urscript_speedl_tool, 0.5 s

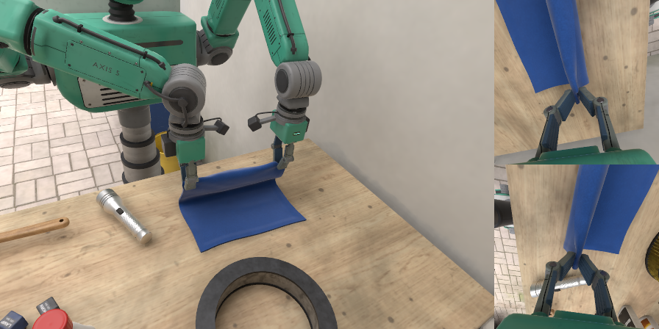R -85 451 490, 0 100 1, 43 0 -90, 7. L 127 453 588, 0 100 0, -43 0 90, 8. Base. Camera 1450, 6 62 78, 100 -10 0

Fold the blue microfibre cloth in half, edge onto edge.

speedl(in_tool([0.000, 0.002, -0.001, 0.00, 0.00, 0.00]), a=5) # right
rq_move(239) # right
speedl(in_tool([0.000, -0.002, -0.002, 0.00, 0.00, 0.00]), a=5) # left
rq_move(238) # left
set_base([0.000, 0.000, 0.000])
